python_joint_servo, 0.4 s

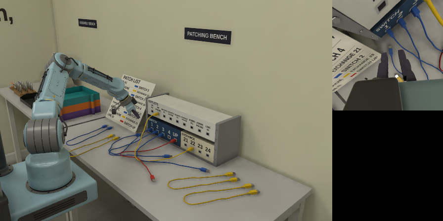R joints -62 63 -50 84 16 36 38, 648 286 878, 49 -26 -83, -47 -88 0, 22. Torso joints 512. Base. Camera -250 -969 1446, 62 71 -33, 75 -66 0
arm.servo_j([-1.077, 1.103, -0.881, 1.463, 0.283, 0.628, 0.658])
arm.gripper.move(0.022)
torso.move(0.512)
base.move(0.000, 0.000, 0.000)

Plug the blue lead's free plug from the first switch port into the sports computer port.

arm.servo_j([-1.101, 1.260, -0.889, 1.390, 0.329, 0.651, 0.801])
